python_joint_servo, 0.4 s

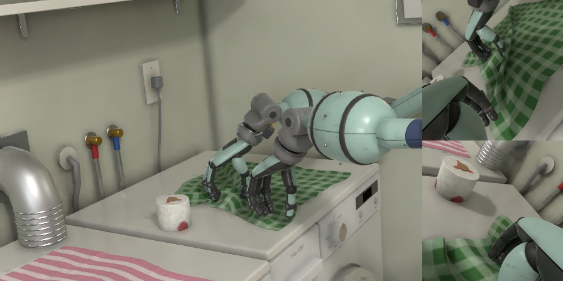R joints 35 47 -20 87 37 -74 25, 624 -446 15, 0 -1 -100, 97 -23 0, 48, tips 15 15 125, 21 78 125, 4 77 125, -12 73 122. L joints 80 -9 -87 59 72 -54 11, 567 -228 41, -1 3 -100, -51 86 3, 39, tips 15 -20 125, 21 -73 125, 4 -74 126, -12 -74 122. Torso joints 377. Camera 893 966 501, -16 -96 -24, -98 19 -10
right.servo_j([0.614, 0.826, -0.347, 1.527, 0.650, -1.294, 0.430])
right.gripper.move(0.048)
right.move_thumb(0.015, 0.015, 0.125)
right.move_index(0.021, 0.078, 0.125)
right.move_middle(0.004, 0.077, 0.125)
right.move_ring(-0.012, 0.073, 0.122)
left.servo_j([1.397, -0.158, -1.523, 1.034, 1.258, -0.940, 0.186])
left.gripper.move(0.039)
left.move_thumb(0.015, -0.020, 0.125)
left.move_index(0.021, -0.073, 0.125)
left.move_middle(0.004, -0.074, 0.126)
left.move_ring(-0.012, -0.074, 0.122)
torso.move(0.377)

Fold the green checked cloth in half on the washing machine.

right.servo_j([0.610, 0.824, -0.348, 1.522, 0.648, -1.287, 0.430])
right.gripper.move(0.045)
right.move_thumb(0.015, 0.016, 0.125)
right.move_index(0.021, 0.076, 0.125)
right.move_middle(0.004, 0.076, 0.125)
right.move_ring(-0.012, 0.071, 0.122)
left.servo_j([1.366, -0.180, -1.522, 0.961, 1.263, -0.914, 0.128])
left.gripper.move(0.038)
